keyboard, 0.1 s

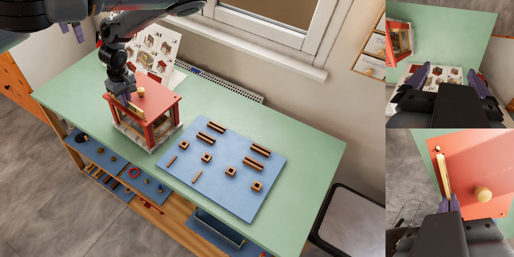R -248 760 725, 1 100 0, 64 0 77, 7. L -482 658 1001, -1 100 0, -77 0 64, 93. Base. Camera 978, 0 79 62, 100 0 0

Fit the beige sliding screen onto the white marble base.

R> f1 x7
